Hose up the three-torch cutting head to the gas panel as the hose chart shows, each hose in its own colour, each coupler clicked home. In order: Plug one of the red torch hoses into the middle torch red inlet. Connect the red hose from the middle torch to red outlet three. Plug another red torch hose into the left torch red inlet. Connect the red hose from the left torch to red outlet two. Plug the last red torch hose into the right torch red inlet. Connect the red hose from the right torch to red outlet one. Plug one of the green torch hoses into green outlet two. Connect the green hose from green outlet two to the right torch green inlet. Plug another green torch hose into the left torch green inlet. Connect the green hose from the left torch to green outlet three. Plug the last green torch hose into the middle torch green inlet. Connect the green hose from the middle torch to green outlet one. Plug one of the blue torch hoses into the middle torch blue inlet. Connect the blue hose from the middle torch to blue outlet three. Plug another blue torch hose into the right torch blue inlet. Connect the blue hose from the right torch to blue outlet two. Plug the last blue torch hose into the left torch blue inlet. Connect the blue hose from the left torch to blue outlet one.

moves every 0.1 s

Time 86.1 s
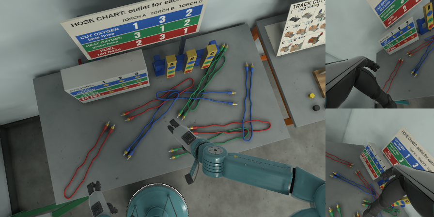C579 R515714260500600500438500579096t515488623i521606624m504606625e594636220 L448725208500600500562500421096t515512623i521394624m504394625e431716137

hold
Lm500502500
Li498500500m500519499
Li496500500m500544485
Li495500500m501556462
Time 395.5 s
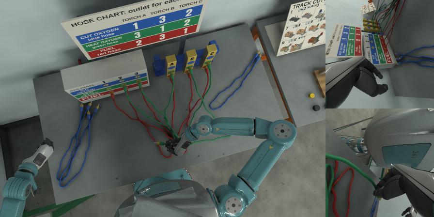C579 R506778258434573516473497404000t514539625i516555626m507545562e605715265 L375751256455577546429500430010t515471624i515436626m507457574e370717148

R450478507500520500500e455459526
R448485509500520499500t505534484e436445525
R446490510500519500500e416431516
R447494513500519500500e407433502
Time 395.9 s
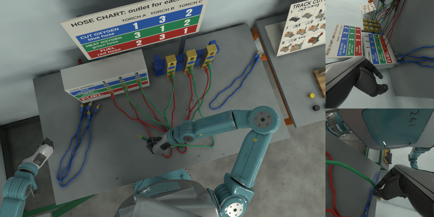C579 R482770261443574535445498417000t514539625i517555626m507545562e579692275 L375751256455577546429500429010t515471624i515436626m507457574e370717148

R448496519500521499500e410447489
R452498526500521499500e426469487
R456502532501520499500e442489490
R459503538501520500500e454501494
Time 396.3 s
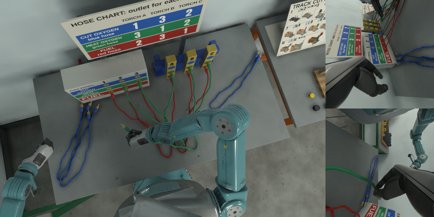C579 R462769272457576550423498436000t514539625i517555626m507545562e548678271 L375751256455577546429500430010t515471624i515436626m507457574e370717148

R461504542500520499500e460508496
R464505545500520499500e464510496
R467508545500520499500e464515496
R471511544500520500500e466518496
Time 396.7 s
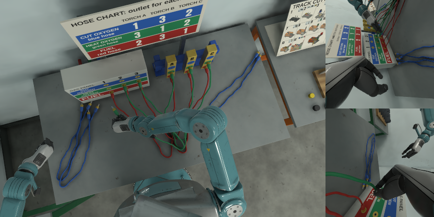C579 R448772290474577559408500460000t513539625i517555626m507545562e532682269 L375751256455577546429500430010t515471624i515436626m507457574e370717148

R476514541500518500500e469521497
R483514534500514500500e478520499
R489513525500509500500e486520502
R494511517e495516504
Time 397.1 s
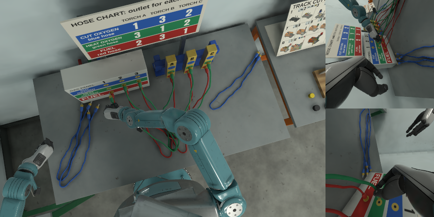C579 R441777304487577562402500480000t513539625i517554626m507545562e522690269 L375751256455577546429500430010t515471624i515436626m507457574e370717148

R496507511e498512504
R498503506t505531486i506467484e500507503
Rt504524490i504474488e499503501
R500500501501501500500t503518494i503481493
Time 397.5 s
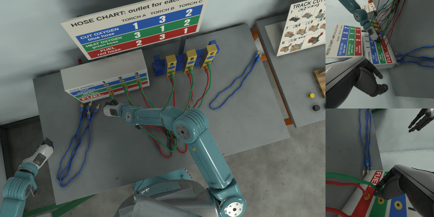C579 R440779307487577562402500481000t513538625i517554626m507545562e522694270 L375751256455577546429500430010t515471624i515436626m507457574e370717148

R500500500
R500500500500500500500
hold
hold
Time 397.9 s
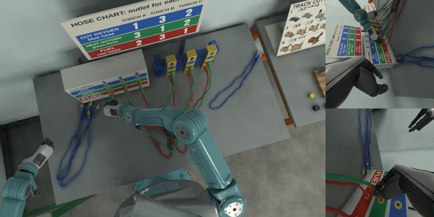C579 R440779307488577563402500481000t513538625i516555626m507545562e521693270 L375751256455577546429500430010t515471624i515436626m507457574e370717148

R500499501
R500499503e503503503
R500500505e504505504
R499501506e501506503
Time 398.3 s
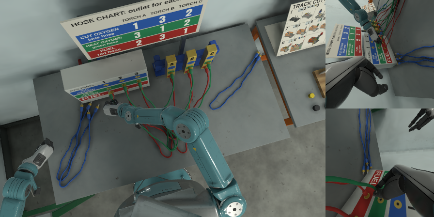C579 R440779308488577563402500481000t513538625i516555626m507545562e522694271 L375751256455577546429500430010t515471624i515436626m507457574e370717148

R498500506e500503501
R497499505t504520493i504479492e500503501
Rt503518494i503481493
Rt504521492i504478491
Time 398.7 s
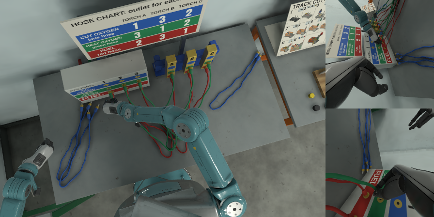C579 R439779309488577563402500481000t513538625i516554626m507545562e522696271 L375751256455577546429500430010t515471624i515436626m507457574e370717148

R500500503t505524490i505475489
R500500502t505527489i505472487
Rt505530487i506468485
Rt506534483i507465481
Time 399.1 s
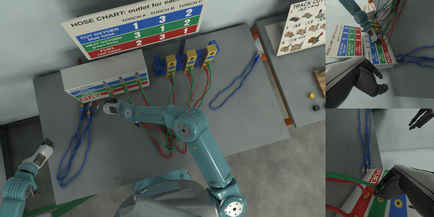C579 R439779310488577563402500481000t513538625i516554626m507545562e522696271 L375751256455577546429500430010t515471624i515436626m507457574e370717148

R501499498t506534484
R502499494
R502500493t506532485i507467483
Rt505524490i505474488
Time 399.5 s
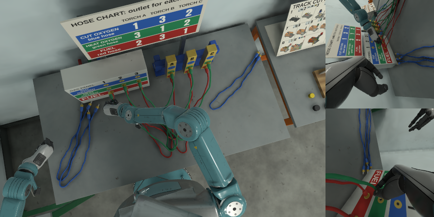C579 R440779308488577563402500481000t513539625i516555626m507545562e523695271 L375751256455577546429500430010t515471624i515436626m507457574e370717148

Rt503517494i503481493m500501499
R500500500
hold
Rm500500501
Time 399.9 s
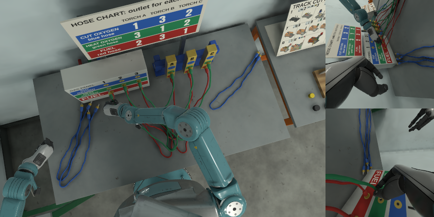C579 R440779308488577563402500481000t513538625i516555626m507546562e523695271 L375751256455577546429500430010t515471624i515436626m507457574e370717148

R500500501
R501501502
R501503504e504506504
R500502505e503507504
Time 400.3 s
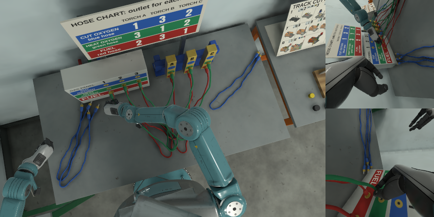C579 R440780309488577563402500481000t513538625i516555626m507546563e524696272 L375751256455577546429500430010t515471624i515436626m507457574e370717148

R499500506e502504502
R498499507e500505502
R498499507t504520493i504479492
Rt503519493i503480492
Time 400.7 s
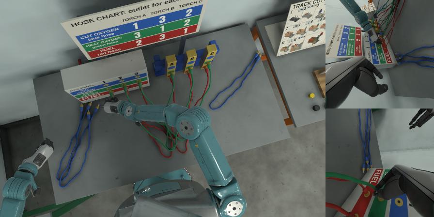C579 R440780311488577562402500481000t513538625i516554626m507546563e525698273 L375751256455577546429500430010t515471624i515436626m507457574e370717148

R499499503t504522492i504477491
Rt505525490i505474489
Rt503528488i503471486
Rt505532486i505468484
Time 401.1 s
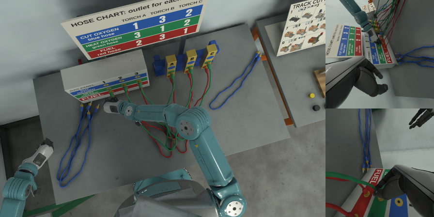C579 R439780311488577562402500481000t513538625i517554626m507546563e524698273 L375751256455577546429500430010t515471624i515436626m507457574e370717148

Rt505533485i506467483
Rt506534484i507465482
R497499502499506500500
R492497501497514499500e482496489
R490497504497514499500e480499489
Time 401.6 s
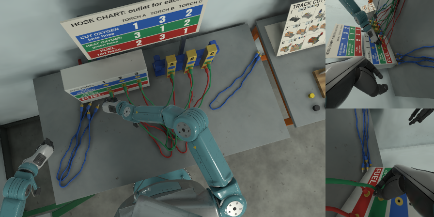C579 R438779311493579561401500490000t513538625i517553626m507546563e521697271 L375751256455577546429500430010t515471624i515436626m507457574e370717148

R492499508e488503494
R496499512e496505499
R498500514e496506500
R499499514e498505501
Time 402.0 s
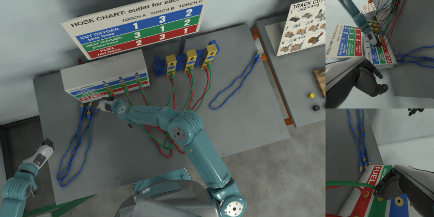C579 R436779312497580560400500495000t513538625i517553626m507546563e518698269 L375750256455576546429500430010t515471624i515436626m507457574e370718148

R499499513e499504501
R501500505e505505505
R504500496e512506510
R504501494e512506509
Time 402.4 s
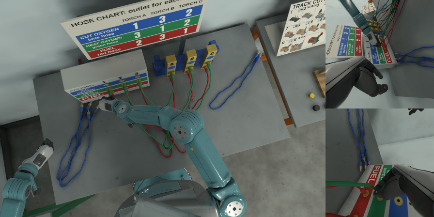C579 R437779312498580561400500496000t513538625i517554626m507546563e520700271 L375751256455577546429500430010t515471624i515436626m507457574e370717148

hold
Rt505527488i505473487
Rt505529487i505471486
Rt505531486i506468484
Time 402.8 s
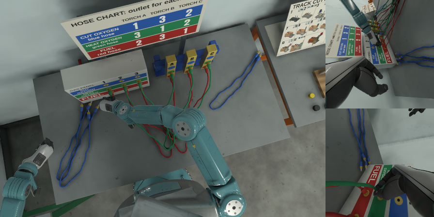C579 R437779312498579561400500496000t513538625i517555626m507546563e522701272 L375751256455577546429500430010t515471624i515436626m507457574e370717148

R500500497t506534484i507465482
R500500498t505529487i505469485m500499501
R499500499t504513494i502487495m500499505e500503501
R499500500t502496499i499505499m500498509e502504502
Rt502491499i498513500m500500508
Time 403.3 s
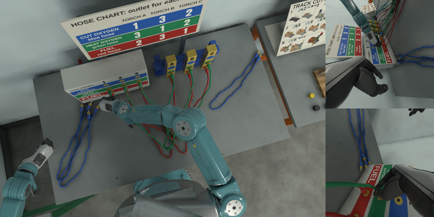C579 R437779312498579561400500496000t513537624i516555626m507544567e522702273 L375751256455577546429500430010t515471624i515436626m507457574e370717148

Rt502490500i498512499m500500506
Rt503491500i499508499
Rt501497500i500501499
Rm499499501
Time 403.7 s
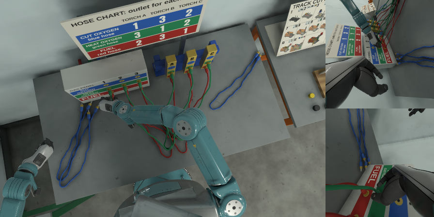C579 R437779312497579561400500496012t516528624i515565625m507544573e522702273 L375751256455577546429500430010t515471624i515436626m507457574e370717148

Rt499502500
R500499499 L500501501500501500500t500498500i500502500
R500494495m500500501e504499502 L502505504500503500500t501497500i501505499
R503488491e510498505 L504511510501507500500t501489497i502512496m500500498
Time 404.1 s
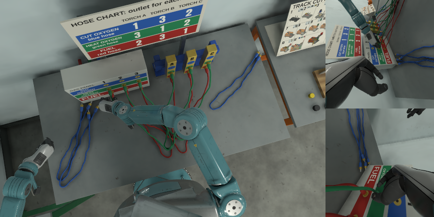C579 R437778311497579561400500496010t515529624i515565625m506543574e523701273 L375752257456577547427500432007t515469624i516439625m507457574e370717148

R515481487500501500500e526494511 L508520520502513500500t500499500i500502500m499500501
R530476486e543496516 L511529530502517501500t500494498i501506498m500500499e495501513
R547477492501502500500e558499518 L515537536502519501500t499504502i499494502m500500502e495503518
R560481499501503500500e564495513 L518542540502519500500t500499500i500501500m500499500e492507547
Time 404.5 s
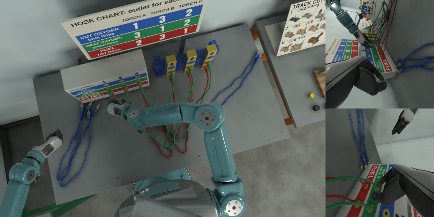C579 R448769306498579561400500497010t515529624i515565625m506543575e539700279 L380763268467575558414502449000t515465623i516444624m506457573e367718159

R567484504500504500500 L518545543502519500500t500504502i499494502m500500501
R568486506500504499500 L516545544503519501500
R568487505500504499500 L514548542503519500500
R568489504500504499500e564490487 L513548539502519500500
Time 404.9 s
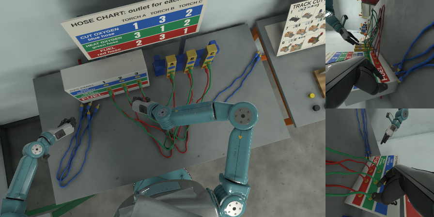C579 R476763308501578562400500503010t515529624i515565625m506543575e567696279 L387782286484573567403503474006t515468625i515439626m506457574e367726183

R570491505500504499500e566491480 L510544529502519500500
R571492506500504500500e565496474 L507536518503517500500
R570493505500504500500e567508469 L502525507502513500500e513525520
R568491504500504499500e566518464 L500515502502508500500
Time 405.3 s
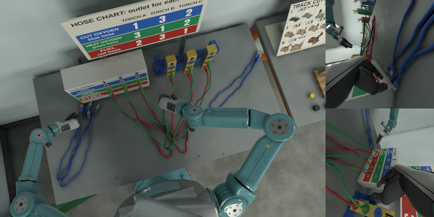C579 R509758310505578563400499508010t515529624i515565625m506543575e595696269 L391798295503571570400505500006t515469625i515438626m507457574e373739198

R568492504500504499500e563526458 L499508500
R569491505500504499500e556531453 L499502500
R569490504501504499500e548529448
R568491502501504499500
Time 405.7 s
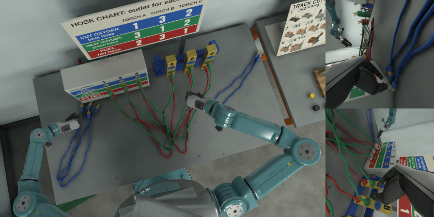C579 R538754312509577563401500514010t515529624i515565625m506543575e619708250 L391799295504570571400504501006t515469625i515438626m507457574e374741199

R566491502500504500500
R564493503500504500500
R555495503500504500500
R543496503500504499500
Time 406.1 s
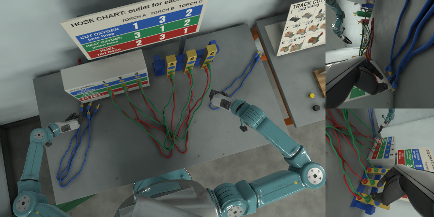C579 R560752313511577563402499518010t515529624i515565625m506543575e629721230 L391799295504570571400504501006t515469625i515438626m507457574e374741199

R528498502
R517500502
R509500501500501500500
hold
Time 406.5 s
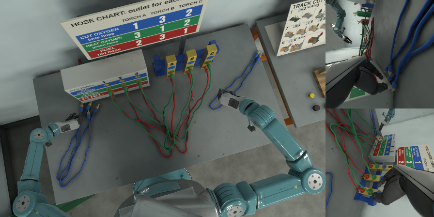C579 R569751313513577563402500521010t515529624i515565625m506543575e630724225 L391799295504570571400504501006t515469625i515438626m507457574e374741199

hold
L500501501
L499508506
L499516510e511515512
L500523510500499500500e514521512
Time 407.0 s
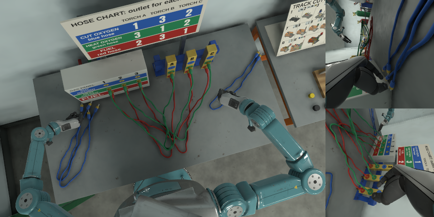C579 R569751313513577563402500521010t515529624i515565625m506543575e630724225 L390802298504570571400504501006t515469625i515438626m507457574e376743201

L501526506e514521509
L501520502
L500513501
L501506501
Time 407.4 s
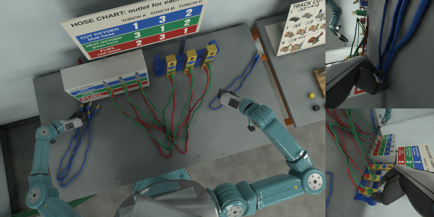C579 R569751313513577563402500521010t515529624i515565625m506543575e630724225 L391811299503570571400504500006t515469625i515438626m507457574e381750205

L503502500
L504501500
Li500499500
hold
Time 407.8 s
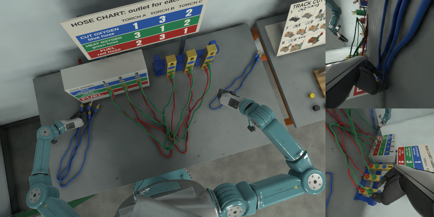C579 R569751313513577563402500521010t515529624i515565625m506543575e630724225 L392811299503570571400504500006t515469625i515439625m507457574e381750204

Lt500495500i500502500
Lt500493499i501504500
hold
Lt500494500i501505500
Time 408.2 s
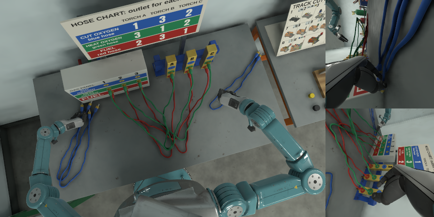C579 R569751313513577563402500521010t515529624i515565625m506543575e630724225 L392811299503570571400504500000t515463624i516441626m507457574e381750204

L499502500i501505500
Lt500496500i501506500
Lt500493499i501508499
Lt499492499i500503499
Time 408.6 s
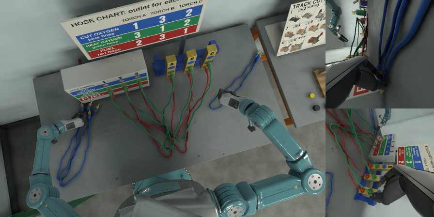C579 R569751313513577563402500521010t515529624i515565625m506543575e630724225 L392811299503570571400504500000t515462625i516443627m507457574e381750204

Lt500491497i501509497
Lt502479492i504521492m500500498
Lt503470486i506533485m500500497
Lt504466483i507536482m500500497
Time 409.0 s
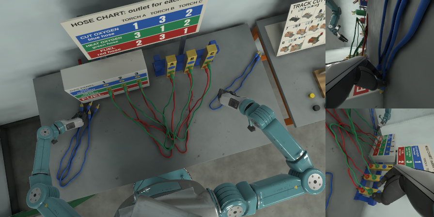C579 R569751313513577563402500521010t515529624i515565625m506543575e630724225 L392811299503570571400504500000t515461625i516443627m507457573e381750204

Lm500500497
Lm500500497
L500501500m500500497
L499496499m500500497
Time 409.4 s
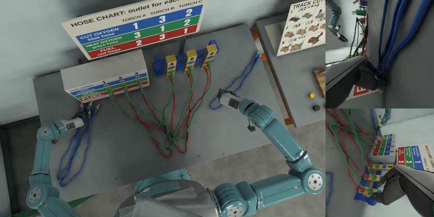C579 R569751313513577563402500521010t515529624i515565625m506543575e630724225 L392811299503570571400504500000t516462626i516444627m507456569e381750204

L500490498m500500497
L503481492499500500500m500500497
L509473485m500500497
L517465482m500500497
